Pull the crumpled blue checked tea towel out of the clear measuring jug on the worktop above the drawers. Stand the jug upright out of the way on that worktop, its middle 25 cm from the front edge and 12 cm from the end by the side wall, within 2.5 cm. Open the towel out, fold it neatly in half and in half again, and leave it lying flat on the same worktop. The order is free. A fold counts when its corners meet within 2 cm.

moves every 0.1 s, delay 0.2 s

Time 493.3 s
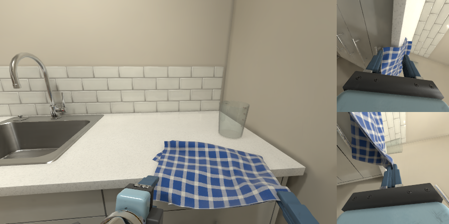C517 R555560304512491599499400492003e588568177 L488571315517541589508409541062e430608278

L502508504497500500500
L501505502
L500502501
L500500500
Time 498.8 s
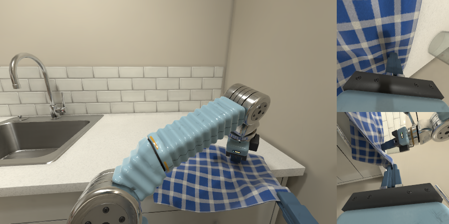C517 R555560304512492599499400492003e588568176 L551569346522588541543453577000e473552291

hold
hold
hold
hold
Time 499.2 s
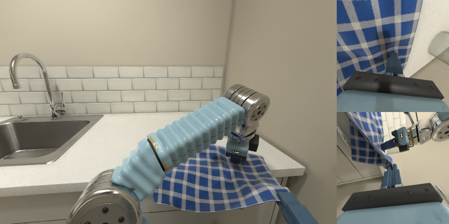C517 R555560304512492599499400492003e588568176 L551569346522588541543453577000e473552291

hold
hold
hold
hold
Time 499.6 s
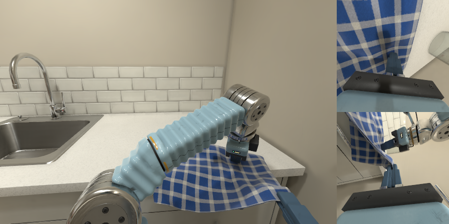C517 R555560304512492599499400492003e588568176 L551569346522588541543453577000e473552291

R500499502500499500500 L499499501501499499500
R500499504 L498499504501498499500
R501500508499498500500 L496499507500496500500
R501500510499497500500 L494499509500495500500
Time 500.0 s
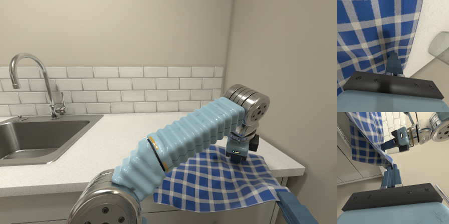C517 R555560304512492599499400492003e588569177 L551569346523588542542453578000e473552290

R502501511499496500500 L494499511500495500500
R502501511500496500500 L494499511500495500500
R502500511500497500500 L494499511500495500500
R501500511499497500500 L494499510500495500500
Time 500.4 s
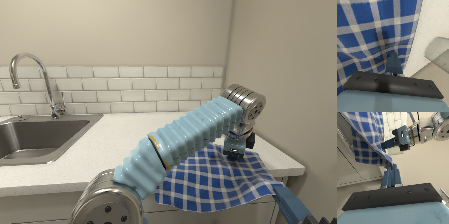C517 R556561309508493599500400493003e589570180 L549569350520588543537453580000e474551290

R500501511499497500500 L494499510501495500500
R500501510499497500500 L494499509501495500500
R500500508500497500500 L495499508500496500500
R500499505500498500500 L496499505
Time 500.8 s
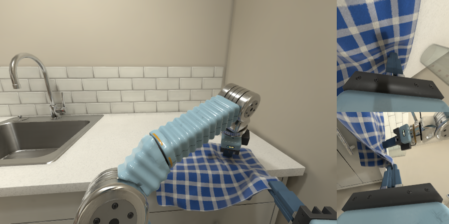C517 R557562314503494600500400494003e590572184 L547569355517588544531453582000e475550290

L497499502500499500500
R499498500
hold
hold
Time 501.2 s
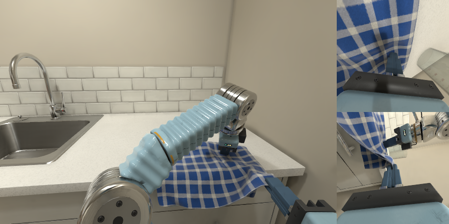C517 R557562316501494600500400494003e590572185 L546569357516588544528453584000e476550290

hold
hold
R498498498
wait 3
L499495499
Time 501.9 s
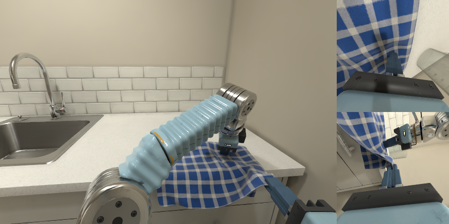C517 R557562316501494600500400494003e590572185 L546569357516588544528453584000e476550290

R499499499 L498491498
L495484498
L492481497
L485483495
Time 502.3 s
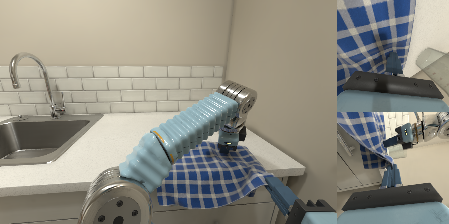C517 R557562316501494600500400494003e590572185 L545566356516588544529453584000e476550290

L479489493
L473494493
L472499493
L477504494
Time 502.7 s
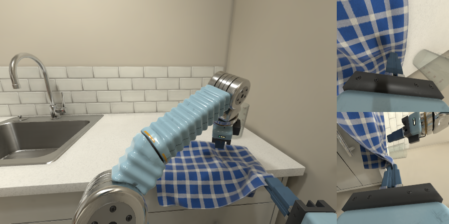C517 R557562316501494600500400494003e590572185 L538562354516588544529453583000e473551288

L484508495
L491511497
L495512497
L498511498
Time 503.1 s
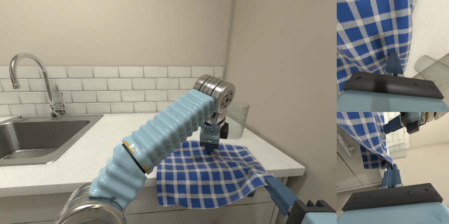C517 R557562316501494600500400494003e590572185 L531565353516588544528453583000e467554285

L499508498
R499499501 L499504500
R499499503500499500500 L498500502
R499501507499499500500 L498499505500499500500
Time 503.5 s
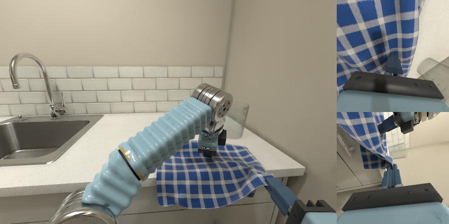C517 R557562316501494600500400494003e590572185 L530569353516588545528453583000e465555284

R499501510499498500500 L498499508
R498502512499498500500 L498499510500498500500
R498502512499498500500 L498499511
R498502512499497499500 L498499511
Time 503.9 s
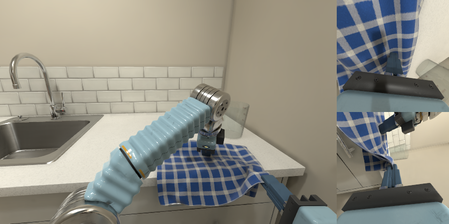C517 R557563320499495600500400495003e590573189 L530569356515588545527453584000e466555286

R499502512 L498499511500499500500
R499501509499498500500 L499499508
R499500506 L499499506501499500500
R499499502
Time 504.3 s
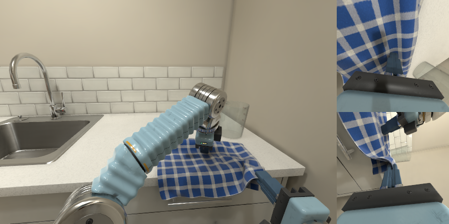C517 R556565325496497600500400497003e589573193 L529569360514588544526453585000e468554287

hold
hold
R499498499
hold
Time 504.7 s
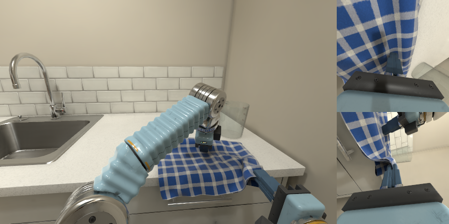C517 R556565326495497600500400497003e589573193 L529569361514588545526453584000e468554287

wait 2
L499496499
L499491498
L498484497501500499500
L497478495502500499500
L492475490504500499500
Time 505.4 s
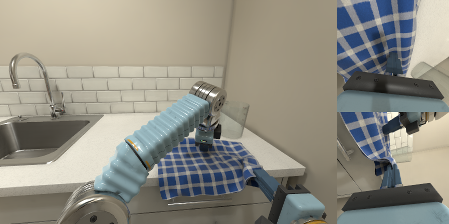C517 R556565326495497600500400497003e589573193 L529566360514588545526452584000e468554287

L488475484506500499512
L481478477508499498500
L477483471509499497523
L473487467510499497500
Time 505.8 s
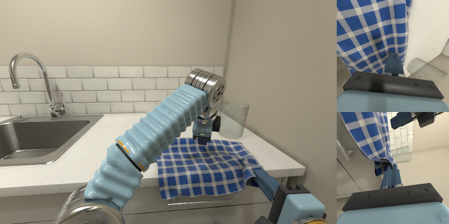C517 R556565326495497600500400497003e589573193 L525557355516584552524446580012e466555283

L471489465510499497513
L471490464510500497500
L470490464510500497512
L471494465510499497500
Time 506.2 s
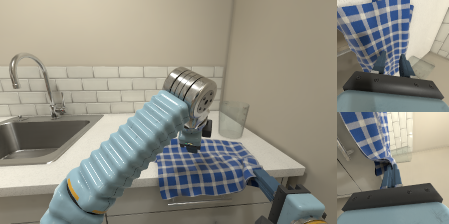C517 R556565326495497600500400497003e589573193 L514553341519575564521433572038e455563271

L472498467510499497512
L473504468510499497500
L474509469510500497500
L475512471510499497500
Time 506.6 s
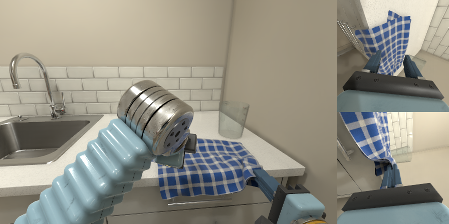C517 R556565326495497600500400497003e589573194 L502552328521563574517423561062e445576260

L476515473509499498500
L479518478508499498500
L484521483507500498500e484541498
L489524491506500498500e479538532
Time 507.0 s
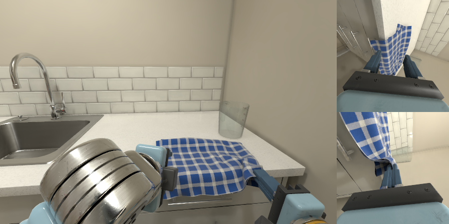C517 R556565326495497600500400497003e589573194 L493559318522552583513415550062e438594252

L493527498504500499500e478534560
L497527503502500499500e485526564
L500525504501500500500e492520556
L501521504e497514543
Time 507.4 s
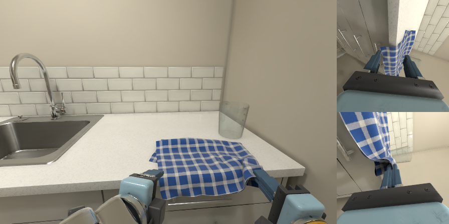C517 R556565326495497600500400497003e589573193 L490570316523545586511411544062e430608269

L501517503e499511534
L500512501e500508523
L500507500e500505514
L500503500e501501508
